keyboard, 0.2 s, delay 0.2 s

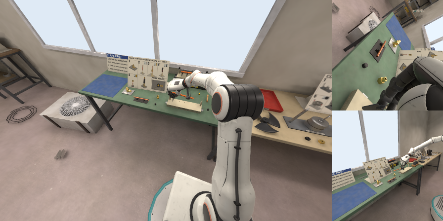R 64 611 714, 4 93 36, -94 -8 32, 0, tips 22 56 176, 34 75 178, 8 76 178, -14 60 80, -31 60 72. Base. Head 20 48. Camera 718, 0 75 67, 100 0 0

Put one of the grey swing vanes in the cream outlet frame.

> a1 f7 w3 k2 l2
